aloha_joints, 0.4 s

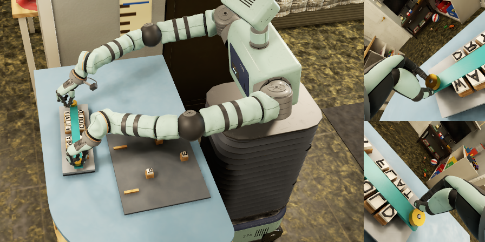R joints 82 31 -52 49 69 -70 52, 744 -148 56, 0 0 -100, 100 5 0, 0, tips 19 36 103, 14 44 106, 5 37 62. L joints 99 33 -94 49 88 -59 74, 742 141 56, 0 0 -100, -99 -15 0, 9, tips 8 -23 104, 13 -53 105, 6 -36 56. Torso joints 182. Base. Camera 764 1156 1308, -25 -65 -72, -96 28 8
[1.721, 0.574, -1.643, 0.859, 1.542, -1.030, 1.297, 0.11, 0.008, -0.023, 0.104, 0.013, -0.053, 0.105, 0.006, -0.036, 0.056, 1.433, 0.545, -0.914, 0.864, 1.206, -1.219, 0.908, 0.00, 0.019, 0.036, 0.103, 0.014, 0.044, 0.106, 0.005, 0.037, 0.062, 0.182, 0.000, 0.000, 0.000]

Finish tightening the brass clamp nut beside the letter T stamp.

[1.722, 0.571, -1.642, 0.858, 1.544, -1.029, 1.297, 0.18, 0.011, -0.019, 0.104, 0.013, -0.057, 0.105, 0.006, -0.036, 0.058, 1.458, 0.568, -0.895, 0.897, 1.236, -1.282, 0.927, 0.00, 0.013, 0.039, 0.102, 0.016, 0.034, 0.103, 0.005, 0.037, 0.062, 0.182, 0.000, 0.000, -0.001]
